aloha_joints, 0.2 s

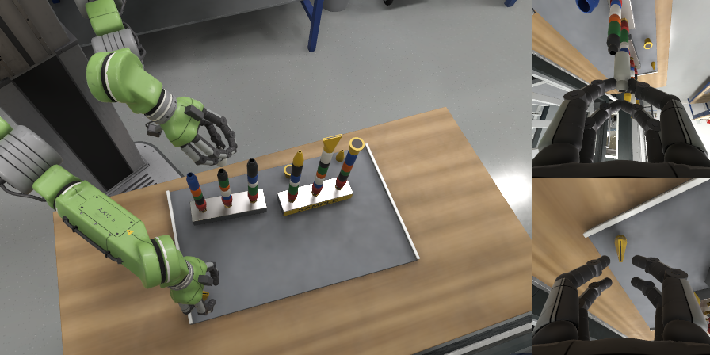R joints -12 47 19 22 158 92 34, 707 -39 88, 16 13 -98, -64 77 0, 30, tips 19 -23 147, 18 23 147, -18 23 147, -18 -23 146. L joints -21 -12 74 71 15 -136 2, 563 168 308, 49 41 -77, -63 77 1, 10, tips 19 14 146, 18 -12 146, -18 -5 146, -18 5 145. Torso joints 764. Base. Camera 912 -56 992, -32 31 -89, 69 73 1
[-0.358, -0.201, 1.292, 1.234, 0.269, -2.374, 0.035, 0.08, 0.019, 0.014, 0.146, 0.018, -0.012, 0.146, -0.018, -0.005, 0.146, -0.018, 0.005, 0.145, -0.211, 0.828, 0.328, 0.382, 2.762, 1.607, 0.591, 0.24, 0.019, -0.023, 0.147, 0.018, 0.023, 0.147, -0.018, 0.023, 0.147, -0.018, -0.023, 0.146, 0.764, 0.000, 0.000, 0.000]

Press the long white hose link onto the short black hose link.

[-0.363, -0.159, 1.270, 1.191, 0.265, -2.357, 0.042, 0.00, 0.019, -0.003, 0.138, 0.017, 0.014, 0.132, -0.018, 0.020, 0.131, -0.018, -0.019, 0.131, -0.211, 0.829, 0.327, 0.382, 2.763, 1.606, 0.591, 0.24, 0.019, -0.023, 0.147, 0.018, 0.023, 0.146, -0.018, 0.023, 0.147, -0.018, -0.023, 0.146, 0.764, 0.000, 0.000, 0.000]
